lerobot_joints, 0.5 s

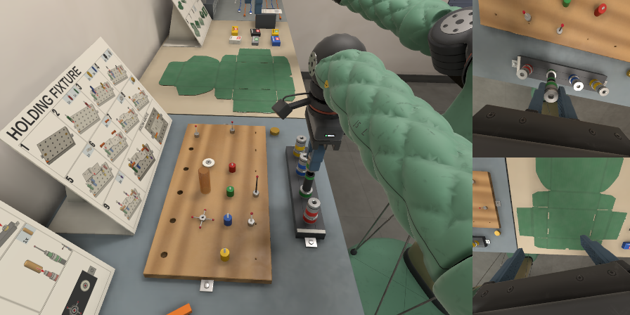R joints 53 90 -26 115 -78 115 -153, 528 -612 273, 0 0 -100, 0 -100 0, 110. L joints 97 27 -88 124 98 -90 82, 543 -52 116, 0 0 -100, -27 -96 0, 24. Torso joints 580. Base. Camera 798 336 516, -17 -72 -67, -98 22 1
{"right_j1.pos": 53.2, "right_j2.pos": 90.0, "right_j3.pos": -25.7, "right_j4.pos": 114.8, "right_j5.pos": -77.9, "right_j6.pos": 114.7, "right_j7.pos": -152.5, "right_grip.pos": 100, "left_j1.pos": 97.4, "left_j2.pos": 26.6, "left_j3.pos": -88.3, "left_j4.pos": 124.2, "left_j5.pos": 98.1, "left_j6.pos": -90.3, "left_j7.pos": 82.0, "left_grip.pos": 22, "t1.pos": 580.3, "forward.pos": 0.0, "left.pos": 0.0, "turn_left.pos": 0.0}

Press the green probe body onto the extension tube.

{"right_j1.pos": 53.3, "right_j2.pos": 89.9, "right_j3.pos": -25.7, "right_j4.pos": 114.8, "right_j5.pos": -77.9, "right_j6.pos": 114.7, "right_j7.pos": -152.5, "right_grip.pos": 100, "left_j1.pos": 96.9, "left_j2.pos": 26.6, "left_j3.pos": -88.7, "left_j4.pos": 124.4, "left_j5.pos": 97.4, "left_j6.pos": -90.0, "left_j7.pos": 82.1, "left_grip.pos": 0, "t1.pos": 580.3, "forward.pos": 0.0, "left.pos": 0.0, "turn_left.pos": 0.0}
